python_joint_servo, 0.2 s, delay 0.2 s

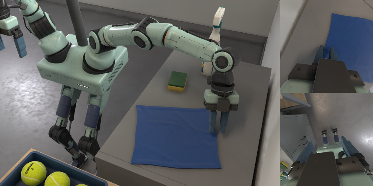R joints -46 19 0 81 -20 89 46, 296 23 1095, 0 0 -100, 0 -100 0, 94. L joints 59 37 -25 37 33 77 -56, 209 751 942, 28 11 -95, 37 -93 0, 23. Torso joints 280. Camera 872 791 1581, -71 -33 -63, -43 91 0
right.servo_j([-0.796, 0.325, -0.001, 1.415, -0.350, 1.552, 0.802])
right.gripper.move(0.094)
left.servo_j([1.033, 0.645, -0.441, 0.645, 0.584, 1.337, -0.983])
left.gripper.move(0.023)
torso.move(0.280)

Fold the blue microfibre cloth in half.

left.servo_j([1.027, 0.662, -0.433, 0.700, 0.589, 1.259, -1.008])
